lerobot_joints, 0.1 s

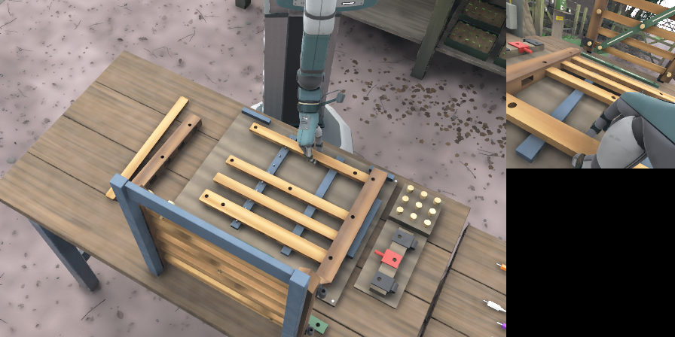R joints 3 60 126 -49 35, 521 11 38, 20 34 -92, 87 -50 1, 13, tips 15 28 124, 15 67 125, 6 45 63. Torso joints 797. Base. Camera 1412 -180 1397, -53 0 -85, 1 100 0
{"j1.pos": 2.6, "j2.pos": 59.7, "j3.pos": 125.9, "j4.pos": -48.9, "j5.pos": 35.0, "grip.pos": 13, "thumb_x.pos": 14.7, "thumb_y.pos": 27.8, "thumb_z.pos": 123.7, "index_x.pos": 14.8, "index_y.pos": 66.6, "index_z.pos": 124.7, "middle_x.pos": 6.4, "middle_y.pos": 44.8, "middle_z.pos": 62.6, "t1.pos": 796.6, "forward.pos": 0.0, "left.pos": 0.0, "turn_left.pos": 0.0}

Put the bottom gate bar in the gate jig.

{"j1.pos": 2.6, "j2.pos": 59.8, "j3.pos": 125.8, "j4.pos": -48.9, "j5.pos": 35.1, "grip.pos": 0, "thumb_x.pos": 14.7, "thumb_y.pos": 26.7, "thumb_z.pos": 123.7, "index_x.pos": 14.8, "index_y.pos": 67.7, "index_z.pos": 124.7, "middle_x.pos": 6.4, "middle_y.pos": 44.8, "middle_z.pos": 62.5, "t1.pos": 796.6, "forward.pos": -0.1, "left.pos": 0.0, "turn_left.pos": 0.0}
